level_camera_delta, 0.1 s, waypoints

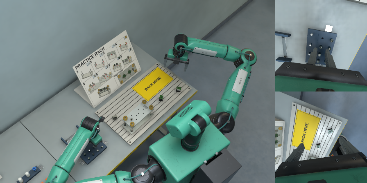R 282 1422 1173, -1 100 0, 97 1 -24, 110. L -173 1564 734, 1 100 0, 72 -1 -69, 25. Base. Camera 1616, 4 82 57, 100 -4 0

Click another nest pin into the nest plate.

R500500500500500500500 L500527500500502500500 B500500500
